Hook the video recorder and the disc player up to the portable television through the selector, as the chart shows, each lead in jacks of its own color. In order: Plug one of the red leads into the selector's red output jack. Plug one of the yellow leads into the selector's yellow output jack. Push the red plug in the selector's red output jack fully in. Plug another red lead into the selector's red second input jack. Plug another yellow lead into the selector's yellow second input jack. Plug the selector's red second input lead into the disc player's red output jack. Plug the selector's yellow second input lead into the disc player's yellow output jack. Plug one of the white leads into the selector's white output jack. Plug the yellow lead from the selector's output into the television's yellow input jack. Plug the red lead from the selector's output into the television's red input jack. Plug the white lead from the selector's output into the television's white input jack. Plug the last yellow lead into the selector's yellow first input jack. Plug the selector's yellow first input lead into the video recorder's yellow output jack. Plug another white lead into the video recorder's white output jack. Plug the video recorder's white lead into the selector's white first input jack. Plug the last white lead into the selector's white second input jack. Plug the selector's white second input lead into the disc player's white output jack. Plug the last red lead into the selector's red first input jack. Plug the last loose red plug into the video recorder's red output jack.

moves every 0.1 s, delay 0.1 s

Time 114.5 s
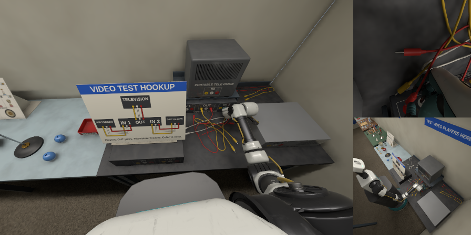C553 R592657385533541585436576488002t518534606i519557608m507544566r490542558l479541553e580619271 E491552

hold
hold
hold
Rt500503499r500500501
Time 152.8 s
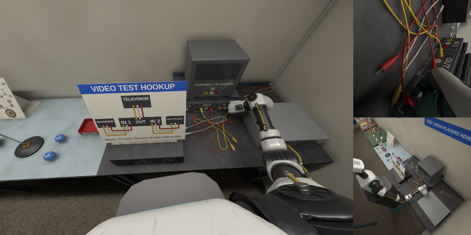C553 R593655385516572568404526495000t518536623i516558626m507545563r490543555l478542551e590608280 E491552

hold
R499497508
hold
R498497508
R498497506
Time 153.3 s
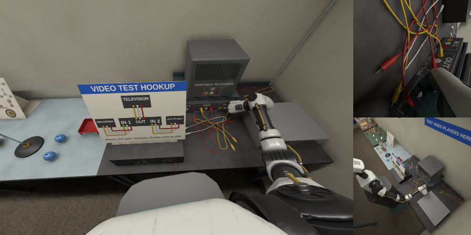C553 R593655385516571568404526495000t518536623i516558626m507545563r490543555l478542551e590608280 E491552

hold
hold
hold
R498497503
R499497502
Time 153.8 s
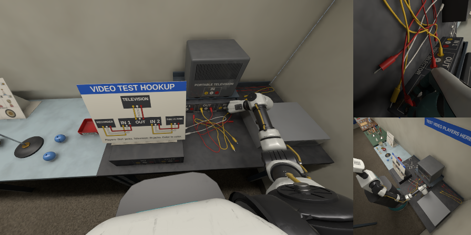C553 R593655385516571568404526495000t518536623i516558626m507545563r490543555l478542551e590608280 E491552

R499498500
R499498499
R499498497
R499498496
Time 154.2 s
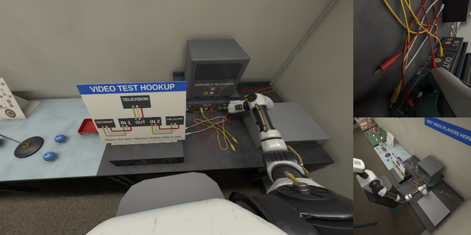C553 R593655385516571569404526495000t517536624i516558626m507545563r490543555l478542551e590608278 E491552

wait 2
Rt501512496i502486495
R499498497t501504499i501495499
Rt500499500i500501500
Rt500497500i500503500
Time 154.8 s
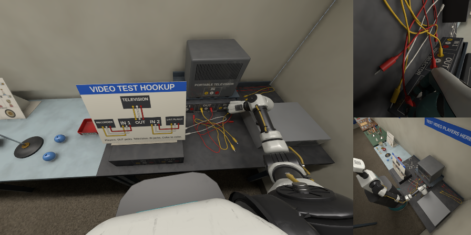C553 R593655384516571569404526496001t516535624i516558626m507545563r490543555l478542551e591608277 E491552

Rt500495500i499504500
Rt499494500i499506499m500498503r500498504l500498503
Rt499497500m500499504l500499503
Ri500502499m499499508r500498507l501498506
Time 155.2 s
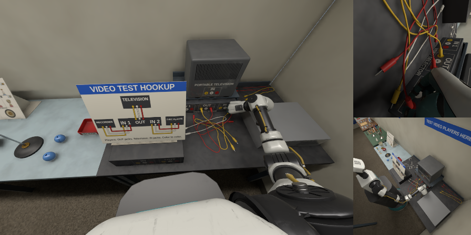C553 R593655384516571569404526496009t516530624i515563626m507544564r490543557l478542551e591608277 E491552

Rr500500504l500499504
Rm500501504r500500502l500500503
Rm500500502r500500502l500500502
Rm500500502
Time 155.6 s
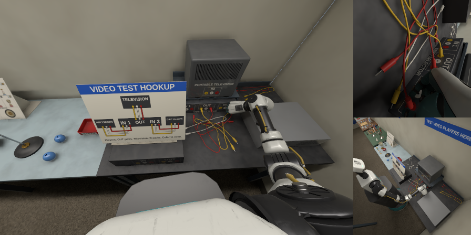C553 R593655384516571569404526496010t515529624i515565625m506544571r490541563l478540557e591608277 E491552

Rm500500502r500500502
Rm500500502r500500502l501500501
R499493497t500502500i500498500m500500501r500499501l501499501
R499484493t500499500i500501500m500500501r500499501
R499478489500504501500t500503499i500497499m500501500
R497480487499510503500t500498500i500501500
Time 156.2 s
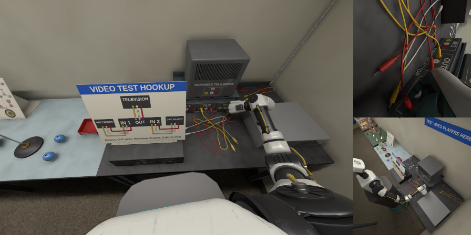C553 R593652383516571569404526496009t515530624i515564625m506543574r490540566l479539559e593607275 E491552

R495485486499516504500t500498501
R495489487500518505500m500500501
R494492488500519505500
R495493489500520506500
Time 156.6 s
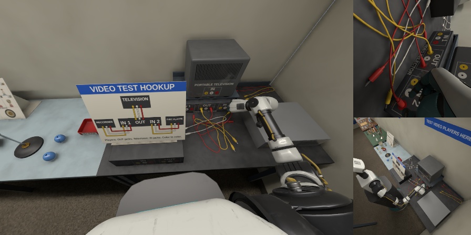C553 R592646378525573564403521513012t515528624i515565625m506544574r490540566l479539559e598607267 E491552

R494494490500520506500
R495494490500520506500
R495495490499520505500
R495495490499520505500
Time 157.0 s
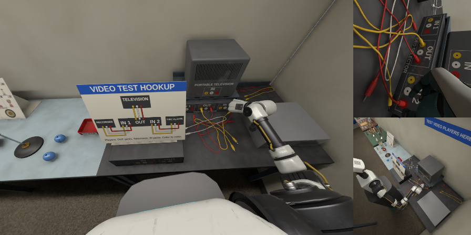C553 R591645374535575556409514539012t515528625i515565625m507544575r490540566l479539559e600608260 E491552

R494494491500520505500
R495495490500520505500
R495495490500521505500
R495496489500521504500
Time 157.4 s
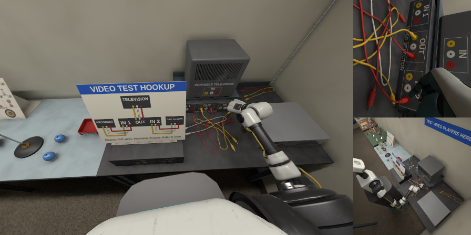C553 R589643370543578544422508562012t515528625i515565625m507544575r490540566l479539559e597612256 E491552

R495497489500521503500
R496497489500520503500
R496497489500520503500
R496497488500520502500
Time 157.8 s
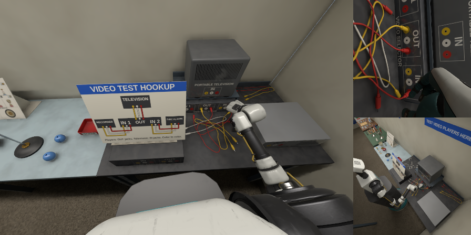C553 R588642365550581531443504582012t515528625i515565625m507544575r490540566l479539559e589618254 E491552

R496498488500521502500
R496498488500521501500
R496499488499521501500
R496500488499521500500
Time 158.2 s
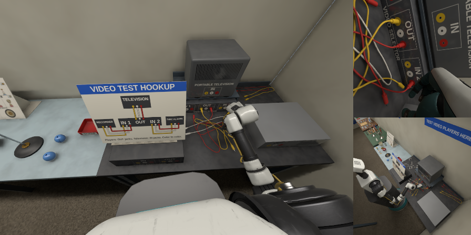C553 R587642360554583516468502595012t515528625i515565625m507544575r490540566l479539559e579624254 E491552

R496501488500520499500
R497501488500521498500
R498501487500521498500
R498502487499521498500
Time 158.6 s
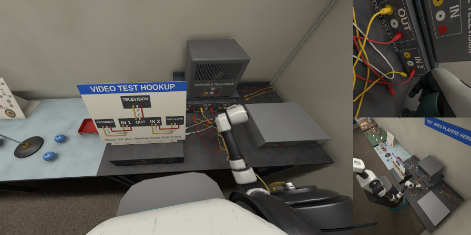C553 R587643354556583498500503600012t515528625i515565625m507544575r490540566l479539559e564630257 E491552

R498502487499520497500
R498502487499520497500
R498503486499520497500
R498503486499521497500
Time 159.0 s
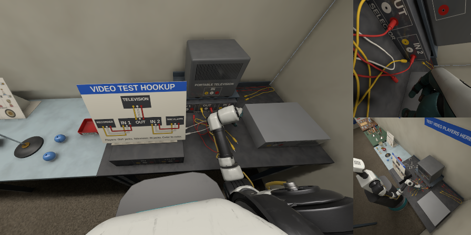C553 R586644349556581484524503597012t515528625i515565625m507544575r490540566l479539559e557631259 E491552

R498503486499521497500
R499503487499520497500
R500504487499520497500
R500505487499520497500
